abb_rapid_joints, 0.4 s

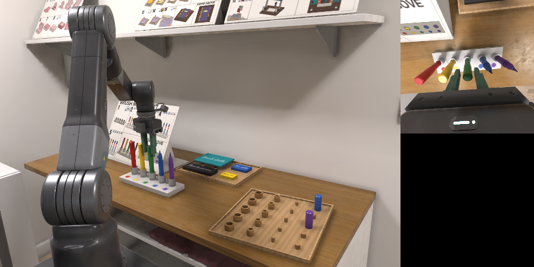R joints -39 41 77 0 62 39, 522 288 143, 0 0 -100, 1 -100 0, 33. Torso joints 480. Base. Camera -268 -615 529, 74 61 -27, 63 -78 -4
MoveAbsJ [-38.8,40.7,77.0,-0.1,62.1,38.6], vmax, fine, tool0;
g_MoveTo 32.8;
Set_torso [480.0];
Set_base [0.0,0.0,0.0];

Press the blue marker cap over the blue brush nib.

MoveAbsJ [-38.5,38.0,74.6,-0.1,67.3,38.2], vmax, fine, tool0;
